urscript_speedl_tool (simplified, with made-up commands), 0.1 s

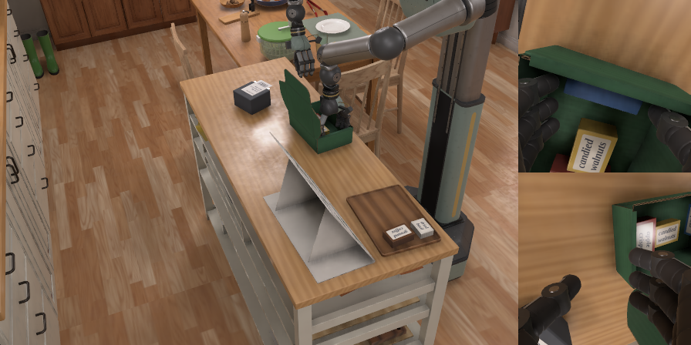R 101 1090 1986, 8 92 -38, 36 -38 -85, 44, tips 0 -31 145, 23 30 147, 0 30 147, -23 30 147. L 194 1197 1712, 4 100 -6, -78 -1 -63, 83, tips 0 50 145, 23 -49 147, 0 -51 146, -23 -51 147. Base. Camera 1259, -4 63 78, 100 7 0

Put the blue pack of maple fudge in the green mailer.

right: speedl(in_tool([0.000, 0.000, 0.000, 0.00, 0.00, 0.00]), a=5)
right: rq_move(165)
right: set_thumb([0.000, 0.000, 0.000])
right: set_index([0.000, 0.000, 0.000])
right: set_middle([0.000, 0.000, 0.000])
right: set_ring([0.000, 0.000, 0.000])
left: speedl(in_tool([-0.001, 0.000, 0.039, 0.00, 0.00, 0.00]), a=5)
left: rq_move(88)
left: set_thumb([0.000, 0.000, 0.000])
left: set_index([0.000, 0.000, 0.000])
left: set_middle([0.000, 0.016, 0.000])
left: set_ring([0.000, 0.016, 0.000])
set_base([0.000, 0.000, 0.00])
